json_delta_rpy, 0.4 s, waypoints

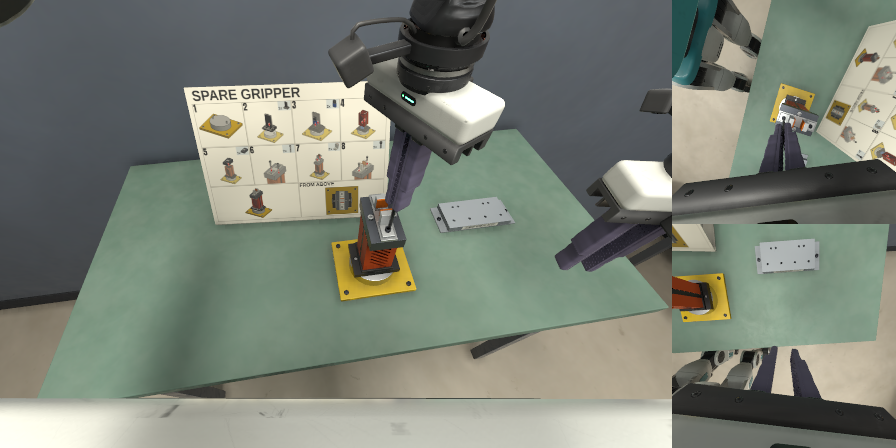R 335 -349 1003, 0 0 -100, -6 -100 0, 24. L 396 -86 1068, 0 0 -100, 83 56 0, 4. Base. Head 0 54. Camera 143 0 1359, 58 0 -81, 0 -100 0

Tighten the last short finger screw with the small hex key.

{"right": {"position": {"x": 0.7, "y": -0.1, "z": 0.7}}, "left": {"position": {"x": 2.0, "y": 2.0, "z": 0.0}, "rotation": {"roll": 0.0, "pitch": 0.0, "yaw": 49.0}, "grip": 0.00}, "head": {"pan": 0.1, "tilt": -0.1}}
